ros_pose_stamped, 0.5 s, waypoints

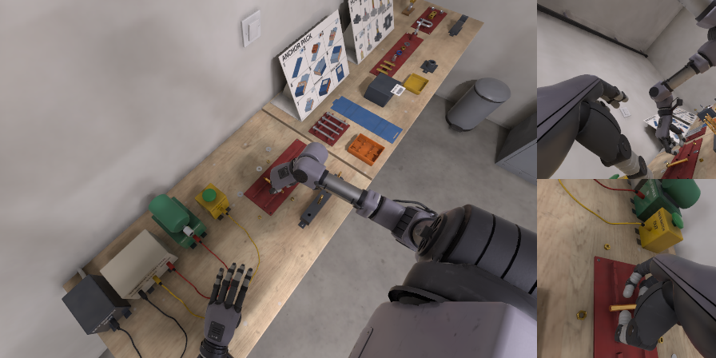R 391 -381 856, 4 -21 -98, 60 79 -14, 9, tips 15 30 108, 22 63 110, 5 43 74, -11 40 66, -27 38 59. L 275 -42 994, 31 -85 -43, -15 40 -91, 96, tips 15 12 123, 26 -105 124, 5 -106 125, -16 -106 122, -40 -102 103. Base. Head -52 63. Camera 199 -50 1669, 28 -36 -89, -78 -62 0
right_pose: {position: {x: 0.3912, y: -0.3811, z: 0.8564}, orientation: {x: 0.312, y: 0.944, z: -0.094, w: 0.055}}
right_gripper: {position: 0.0089}
right_thumb: {thumb_x: 0.0151, thumb_y: 0.0295, thumb_z: 0.1081}
right_index: {index_x: 0.0224, index_y: 0.0634, index_z: 0.1095}
right_middle: {middle_x: 0.0050, middle_y: 0.0434, middle_z: 0.0740}
right_ring: {ring_x: -0.0113, ring_y: 0.0401, ring_z: 0.0659}
right_little: {little_x: -0.0270, little_y: 0.0375, little_z: 0.0591}
left_pose: {position: {x: 0.2751, y: -0.0419, z: 0.9941}, orientation: {x: -0.149, y: 0.831, z: -0.528, w: 0.094}}
left_gripper: {position: 0.0960}
left_thumb: {thumb_x: 0.0150, thumb_y: 0.0120, thumb_z: 0.1231}
left_index: {index_x: 0.0259, index_y: -0.1054, index_z: 0.1244}
left_middle: {middle_x: 0.0050, middle_y: -0.1062, middle_z: 0.1253}
left_ring: {ring_x: -0.0161, ring_y: -0.1063, ring_z: 0.1217}
left_little: {little_x: -0.0397, little_y: -0.1020, little_z: 0.1032}
base: {forward: 0.0000, left: 0.0000, turn_left: 0.000}
head: {pan: -0.900, tilt: 1.099}

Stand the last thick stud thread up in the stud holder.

right_pose: {position: {x: 0.4394, y: -0.3796, z: 0.8254}, orientation: {x: 0.159, y: 0.986, z: -0.007, w: -0.051}}
right_gripper: {position: 0.0099}
right_thumb: {thumb_x: 0.0150, thumb_y: 0.0287, thumb_z: 0.1082}
right_index: {index_x: 0.0226, index_y: 0.0635, index_z: 0.1095}
right_middle: {middle_x: 0.0050, middle_y: 0.0435, middle_z: 0.0741}
right_ring: {ring_x: -0.0114, ring_y: 0.0401, ring_z: 0.0654}
right_little: {little_x: -0.0273, little_y: 0.0376, little_z: 0.0589}
left_pose: {position: {x: 0.2752, y: -0.0417, z: 0.9941}, orientation: {x: -0.148, y: 0.831, z: -0.528, w: 0.094}}
left_thumb: {thumb_x: 0.0150, thumb_y: 0.0119, thumb_z: 0.1231}
base: {forward: 0.0000, left: 0.0001, turn_left: 0.000}
